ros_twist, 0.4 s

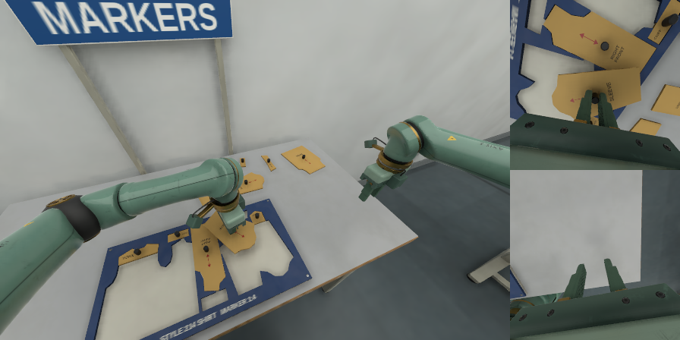R 508 -350 108, 0 0 -100, 40 -92 0, 34. L 420 74 63, 0 0 -100, 84 54 0, 13. Base. Camera 172 1 523, 73 1 -68, 1 -100 0

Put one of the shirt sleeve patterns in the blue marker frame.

right_twist: {linear: {x: 0.000, y: 0.000, z: 0.000}, angular: {x: 0.00, y: 0.00, z: 0.00}}
right_gripper: {position: 0.034}
left_twist: {linear: {x: -0.035, y: -0.117, z: 0.001}, angular: {x: 0.01, y: 0.00, z: -0.68}}
left_gripper: {position: 0.000}
cmd_vel: {linear: {x: 0.000, y: 0.000}, angular: {z: 0.000}}
